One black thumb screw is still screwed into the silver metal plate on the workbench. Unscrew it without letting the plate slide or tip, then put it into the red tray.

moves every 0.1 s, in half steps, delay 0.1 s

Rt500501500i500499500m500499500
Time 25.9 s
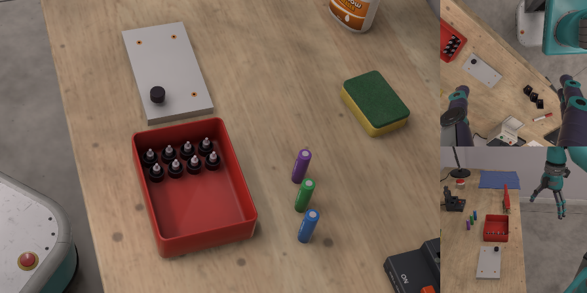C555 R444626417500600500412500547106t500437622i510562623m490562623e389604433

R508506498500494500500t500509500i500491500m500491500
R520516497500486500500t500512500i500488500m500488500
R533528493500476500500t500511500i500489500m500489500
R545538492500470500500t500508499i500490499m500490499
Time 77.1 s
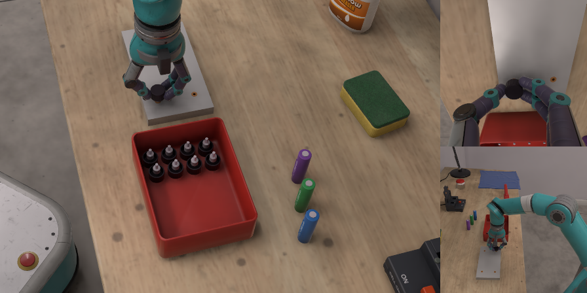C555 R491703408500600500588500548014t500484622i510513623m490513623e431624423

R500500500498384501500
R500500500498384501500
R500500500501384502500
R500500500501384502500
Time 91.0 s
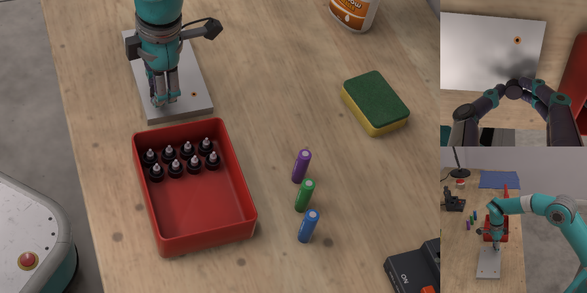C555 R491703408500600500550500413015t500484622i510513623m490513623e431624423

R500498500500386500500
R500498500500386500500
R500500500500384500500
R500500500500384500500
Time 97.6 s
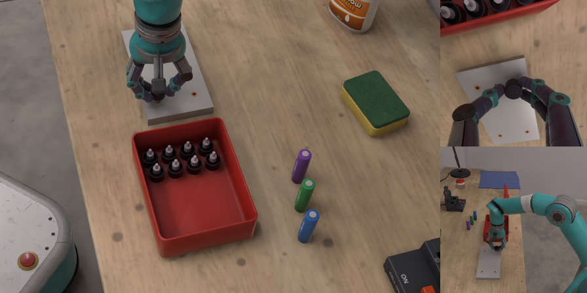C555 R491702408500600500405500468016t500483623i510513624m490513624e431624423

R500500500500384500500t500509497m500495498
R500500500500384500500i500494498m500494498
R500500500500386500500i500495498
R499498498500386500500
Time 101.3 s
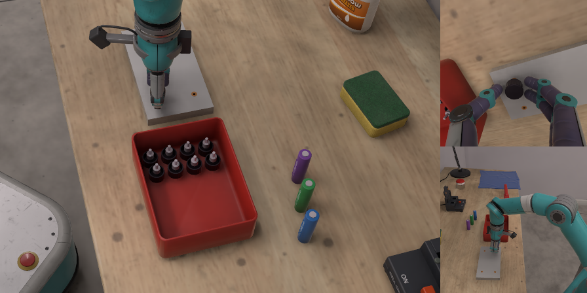C555 R491702408500600500517500599027t500479623i510520623m490520624e431624423

R500500500500616500500
R500500500500614500500
R500500500500614500500
R500500500500616500500
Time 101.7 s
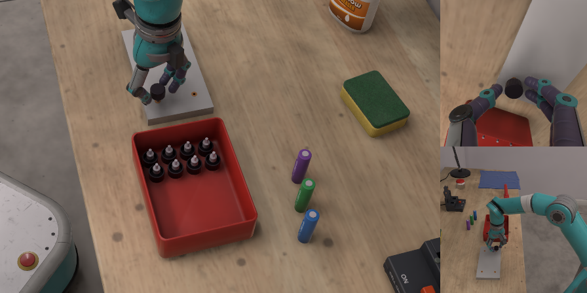C555 R491702408500600500578500562027t500479623i510520623m490521624e431624423

R501500502500616500500
R501500502500616500500
R500500500500616500500
R500500500499614498500
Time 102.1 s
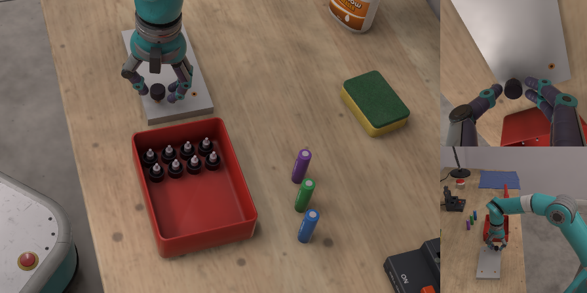C555 R491702408500600500596500473027t500479623i510520623m490521624e431624423

R498500501499614498500
R498498501500616500500
R500500500500616500500
R502500499500614500500
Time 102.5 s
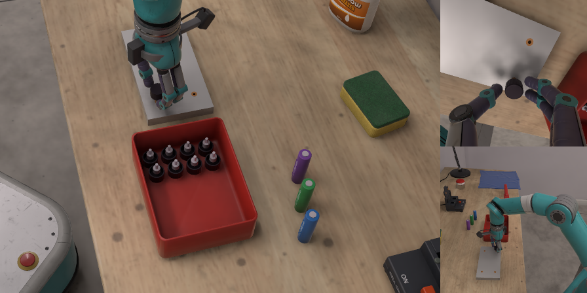C555 R491702408500600500546500411027t500479623i510520623m490521624e431624423

R500500500500614500500
R500500500499616498500
R500500500499616498500
R500500500500616500500
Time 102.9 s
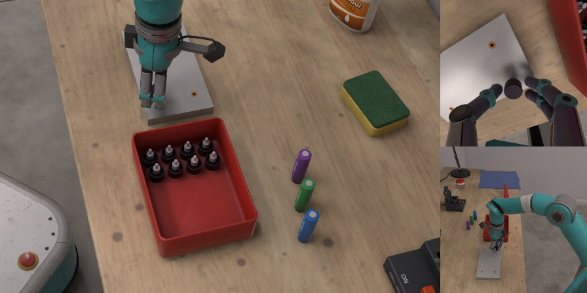C555 R491702408500600500465500406027t500479623i510520623m490521624e431623423

R500500500500614500500
R500500500500614500500
R500498500500614500500
R500500500500616500500
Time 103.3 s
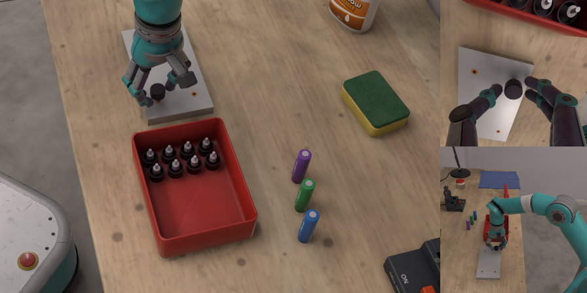C555 R491702408500600500407500462027t500479623i510520623m490521624e431624423

R500500500500616500500
R500500500500608500500
R500500500500568500500
R500500500500528500500
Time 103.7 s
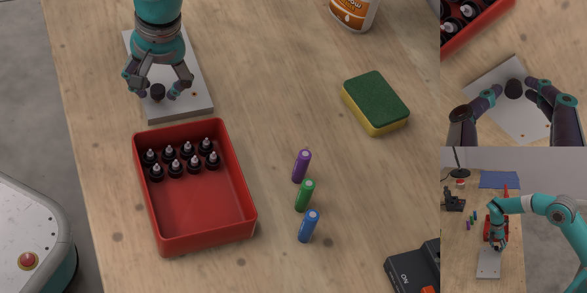C555 R491702408500600500405500532027t500479623i510520623m490521624e431624423

hold
hold
R500500500500496500500t500505499i500496500m500495499
R500500500500492500500t500506499i500495500m500494499
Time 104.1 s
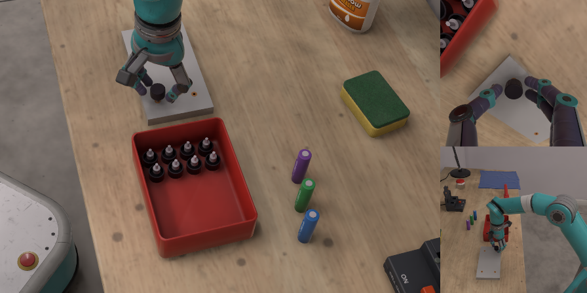C555 R491702408500600500410500543027t500479623i510520623m490521624e431624423

R500500500500484500500t500506500m500494500
R500500500500468500500t500505500i500495500m500495500
R500500500500434500500t500499500i500495500m500495500
R499500502500404500500i500495500m500499500
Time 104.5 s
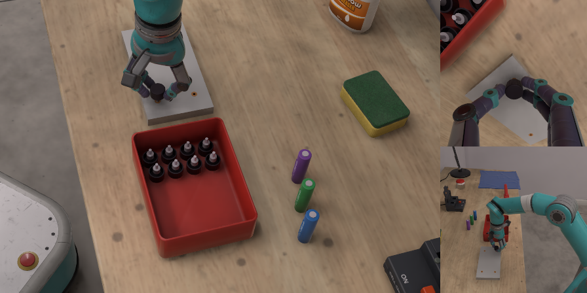C555 R491702408500600500404500526016t500484623i510514623m490515623e431624423

R499500502500388500500i500497500
R500500500500386500500t500507498i500499499m500498499
R502500499500384500500t500511497i500496498m500495498
R500500500500384500500
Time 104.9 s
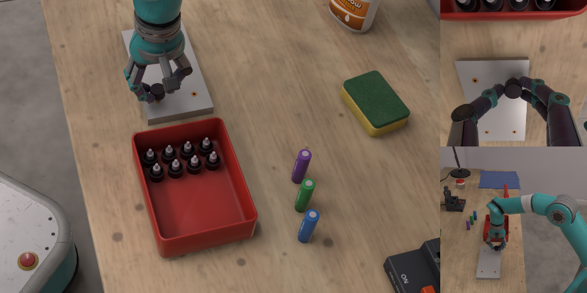C555 R491702408500600500414500450016t500483622i510513623m490514623e431624423

R500500500500384500500i500495498m500495498
R499500498500386500500
R499500498500386500500
R500500500500384500500
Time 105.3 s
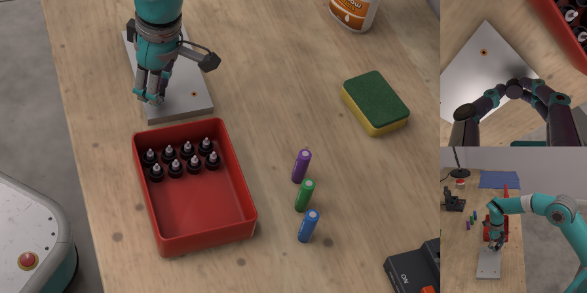C555 R491702408500600500479500402014t500484622i510513623m490513623e431624423

R500500500500384500500
R499500498500384500500
R499500498500386500500
R500500500500386500500
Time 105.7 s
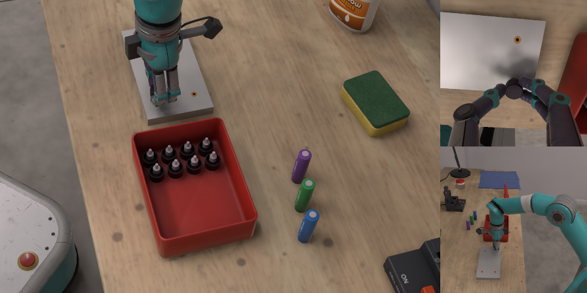C555 R491702408500600500550500413014t500484622i510513623m490513623e431624423

R500500500500384500500
R500500500500384500500
R502500499500384500500
R502500499500384500500
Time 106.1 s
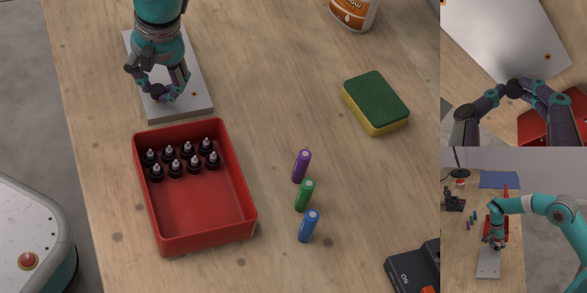C555 R491702408500600500599500488014t500484622i510513623m490513623e431623423

R500500500500386500500
R500500500500386500500
R500500500500384500500
R500500500500384500500
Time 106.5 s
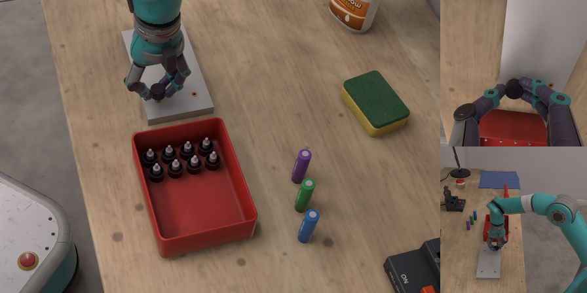C555 R491702408500600500576500565014t500485622i510513623m490513623e430623423

R500500500498384501500
R500500500498384501500
R501500502500384500500
R500500500501386502500
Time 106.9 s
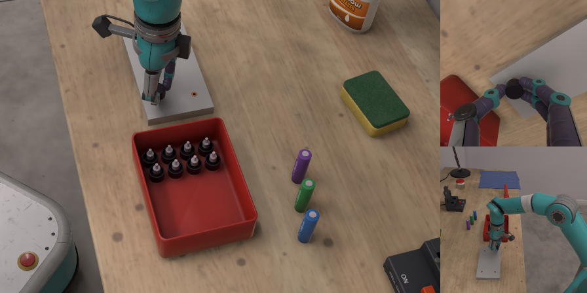C555 R491702408500600500503500600014t500485622i510513623m490513623e431623423

R500500500500386500500
R501500502500392500500
R498500501500430500500
hold
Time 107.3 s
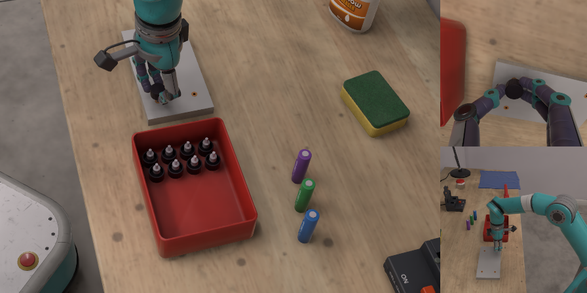C555 R491702408500600500432500573014t500485622i510513623m490513623e431624423

R498500501500496500500
hold
hold
R500500500500502500500t500505498i500496498m500496499
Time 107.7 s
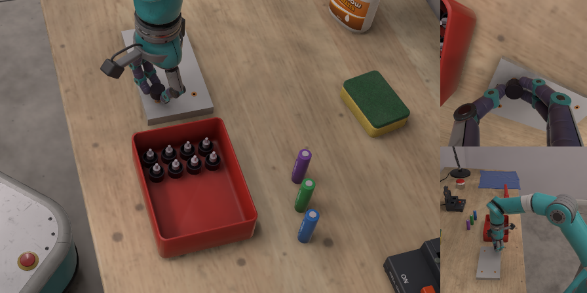C555 R491702408500600500428500570014t500485622i510513623m490513623e431624423

R500500500500506500500t500502500i500499500m500499500
R498500501500516500500t500499500i500501500m500501500
R500500500500532500500t500498500i500502500m500502500
R500500500500566500500t500497500i500504500m500504500
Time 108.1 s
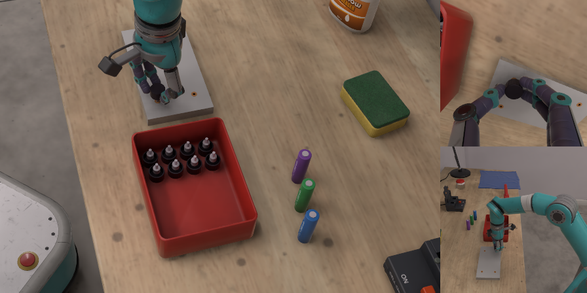C555 R491702408500600500437500578017t500483623i510514623m490515623e431624423

R500500500500596500500t500496500i500505500m500505500
R501500502500612500500i500505500
R501500502500616500500
R500500500500616500500
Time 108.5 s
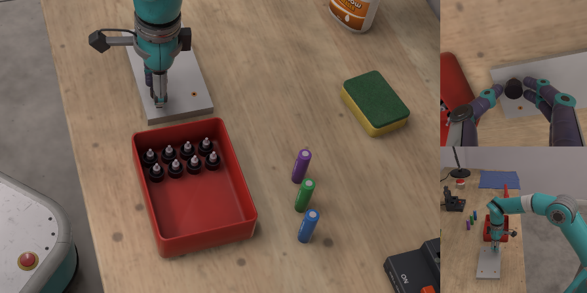C555 R491702408500600500507500600026t500479623i510519623m490519623e431624423

R500500500500616500500m500501500
R500500500500616500500
R500500500500614500500
R500500500500614500500
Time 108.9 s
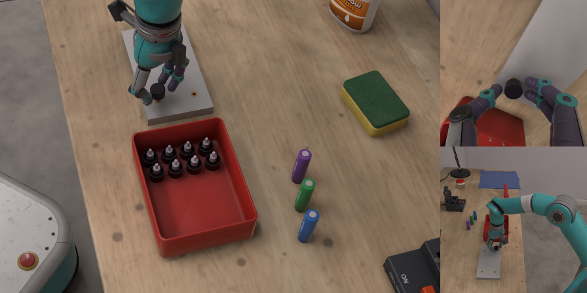C555 R491702408500600500572500570027t500479623i510520623m490520623e431624423

R500500500500616500500
R500500500500616500500
R500500500499616498500
R500500500499614498500
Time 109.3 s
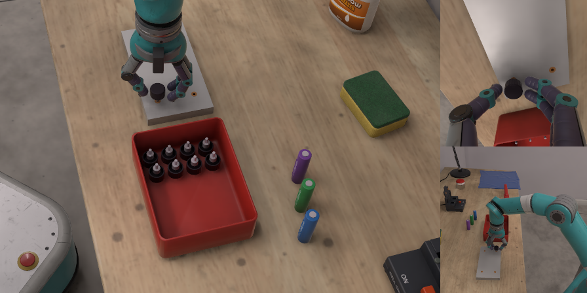C555 R491702408500600500600500494027t500479623i510520623m490520623e431624423

R500498500502616499500
R500498500502614499500
R500500500500614500500
R500500500500616500500
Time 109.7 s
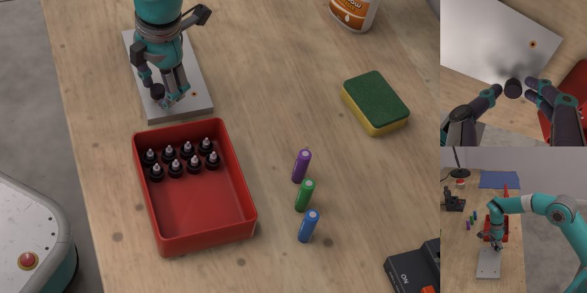C555 R491702408500600500563500423027t500479623i510520623m490520623e431624423

R500500500500616500500
R500500500500614500500
R500500500500614500500
R500500500500616500500
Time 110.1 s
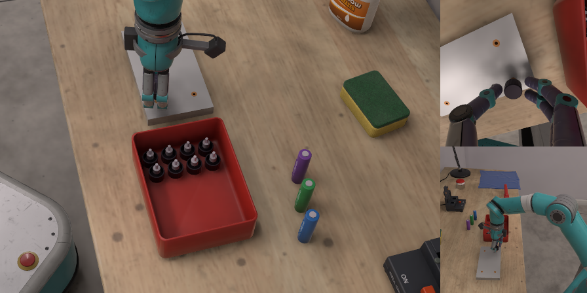C555 R491702408500600500486500401027t500479623i510520623m490520623e431624423

R500500500500616500500
R500500500500616500500
R500500500500614500500
R500500500500616500500
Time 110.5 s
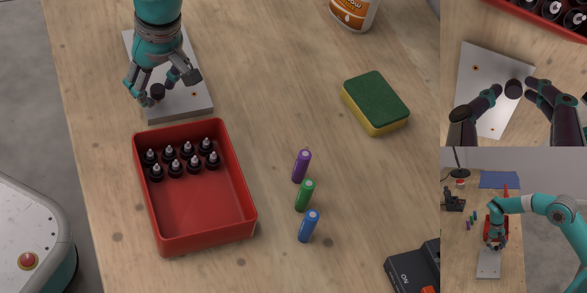C555 R491702408500600500417500444027t500479623i510520623m490520623e431624423

R500500500500616500500
R501500502500614500500
R500500500500608500500
R500500500500570500500
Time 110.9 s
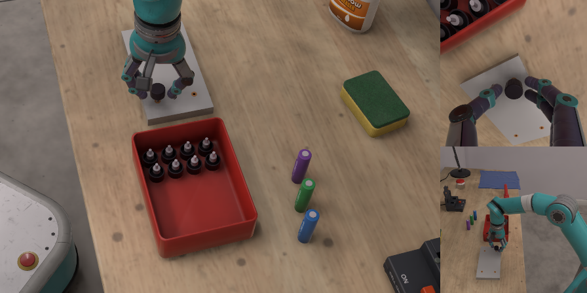C555 R491702408501600500405500532027t500479623i510520623m490520623e430623423

hold
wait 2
Rt500506499i500495500m500495500
R500500500500494500500
R500500500500484500500t500506500i500495500m500495500
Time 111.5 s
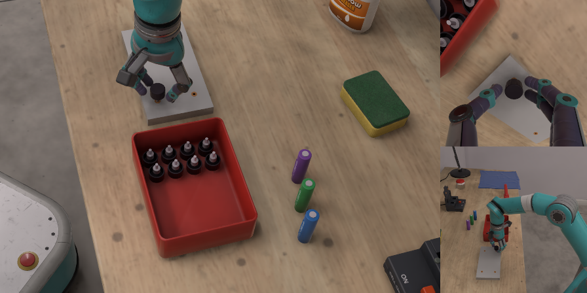C555 R491702408500600500410500543025t500480623i510519623m490519623e430623423

R500500500500468500500t500505500i500495500m500495500
R498500501500434500500t500499500i500495500m500495500
R498500501498404501500i500495500m500499500
R500500500498388501500t500504499i500499500m500499500
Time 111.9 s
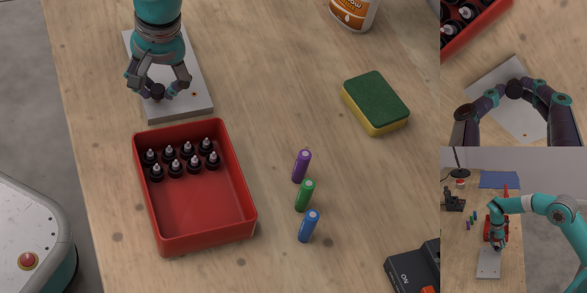C555 R491702408500600500400500509017t500483623i510513623m490514623e430623423

R500500500500386500500t500509498i500499499m500498499
R500500500501386502500t500511496i500497498m500495498
R500500500500384500500t500510497i500496498
R500500500500384500500t500509497i500495498
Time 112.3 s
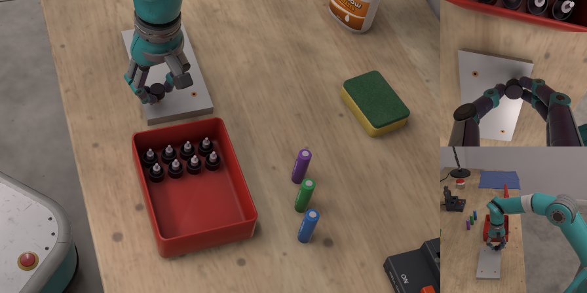C555 R491702408500600500426500433014t500484622i510513623m490514623e431624423

R500498500500384500500
R500500500500384500500t500508497
R499500498500384500500
R499500498500386500500
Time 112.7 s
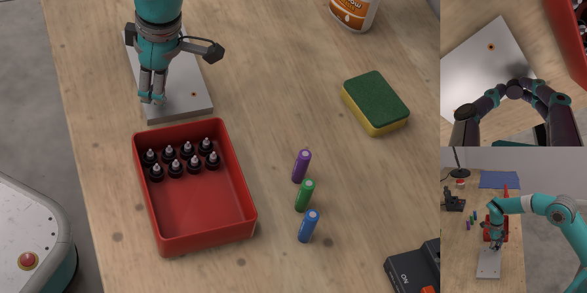C555 R491702408500600500489500401014t500485622i510513623m490514623e431624423

R499500498500386500500
R499498498500384500500
R502500499500384500500
R502500499500386500500
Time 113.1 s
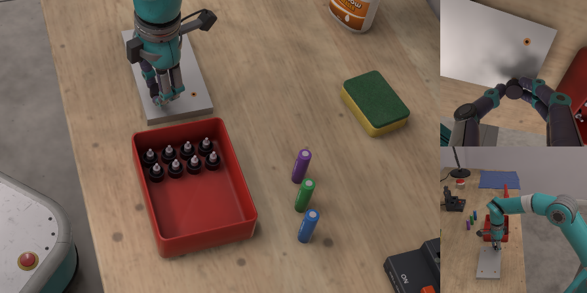C555 R491702408500600500566500425014t500485622i510513623m490514623e430623423

R500500500500384500500
R500500500500384500500
R500500500500386500500
R502500499500386500500
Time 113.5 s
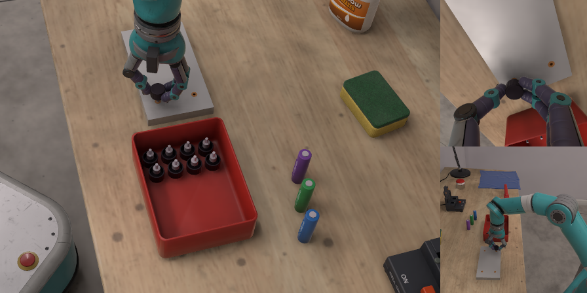C555 R491702408500600500600500498014t500485622i510513623m490514623e430623423

R502500499500384500500
R500500500500384500500
R500500500498384501500
R501500502498384501500
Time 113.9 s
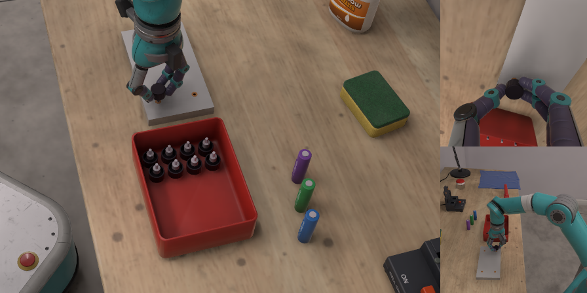C555 R491702408500600500561500579014t500485622i510513623m490514623e430623423

R501500502500386500500
R501500502501384502500
R501500502500384500500
R501500502500386500500
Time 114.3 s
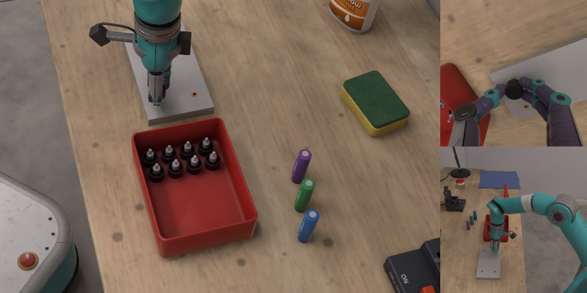C555 R491702408500600500493500600014t500485622i510513623m490514623e431624423

R499500502500394500500
R499500502500430500500
hold
hold
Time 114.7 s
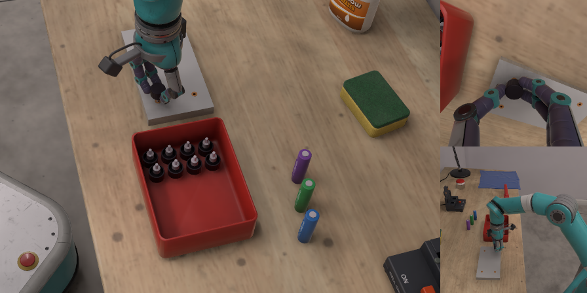C555 R491702408500600500429500570014t500485622i510513623m490514623e430623423

hold
Rt500504498i500498499m500497499
R500500500500506500500t500501500i500499500m500499500
R500500500500518500500t500499500i500502500m500502500
R500500500500534500500t500497500i500503500m500503500
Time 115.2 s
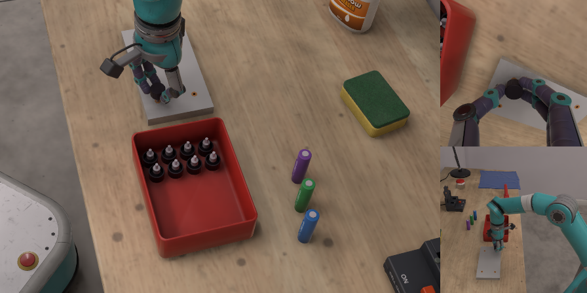C555 R491702408500600500429500571015t500484622i510513623m490514623e430623423

R500500500500564500500t500496500i500504500m500504500
R500500500500594500500t500496500i500505500m500505500
R500500500500608500500
R500500500500610500500i500503500
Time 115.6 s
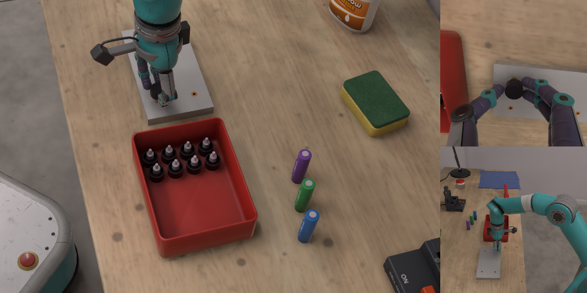C555 R491702408500600500466500594023t500480623i510517623m490518623e430623423

R500500500500612500500
R501500502500612500500
R501500502500612500500
R500498500500612500500
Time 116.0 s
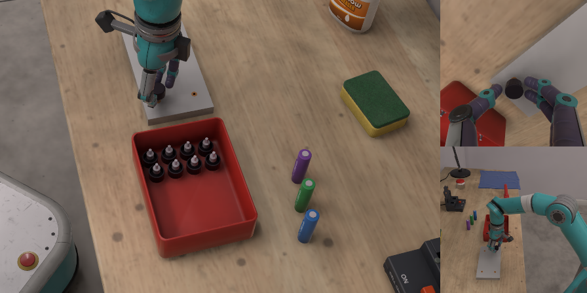C555 R491702408500600500544500590027t500479623i510520623m490520623e431623423

R500498500502612499500
R500500500502612499500
R498500501500612500500
R498500501500612500500
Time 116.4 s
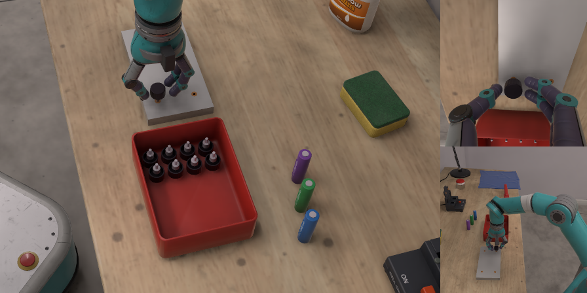C555 R491702408500600500595500530027t500479623i510520623m490520623e431624423

R500500500500612500500
R500500500500612500500
R500500500500612500500
R500500500499612498500
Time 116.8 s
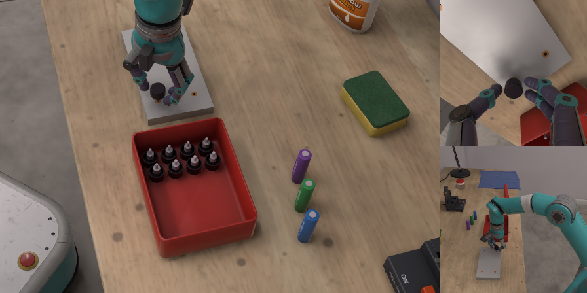C555 R491702408500600500588500452027t500479623i510520623m490520623e431624423

R500500500499612498500
R500500500500610500500
R500500500500610500500
R500500500500604500500
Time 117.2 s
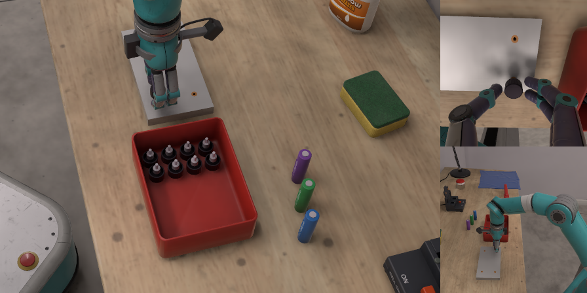C555 R491702408500600500527500404027t500479623i510520623m490520623e430623423

R500500500500568500500
R500500500500528500500
R500500500
hold
